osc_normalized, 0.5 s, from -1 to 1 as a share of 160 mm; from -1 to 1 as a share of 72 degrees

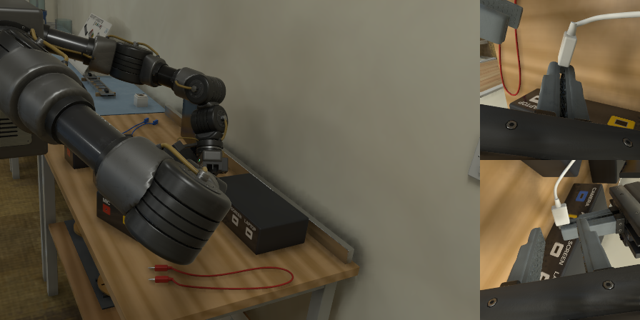R 435 -229 118, 48 67 -57, 23 53 82, 36. L 493 -195 89, -22 -53 -82, 32 75 -58, 3. Base. Camera -67 -1065 635, 55 75 -38, 83 -55 12

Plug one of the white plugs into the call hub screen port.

[0.069, 0.087, -0.073, -0.017, 0.007, -0.007, 0.35, 0.000, 0.000, 0.000, 0.000, 0.000, 0.000, 1.00, 0.000, 0.000, 0.000]
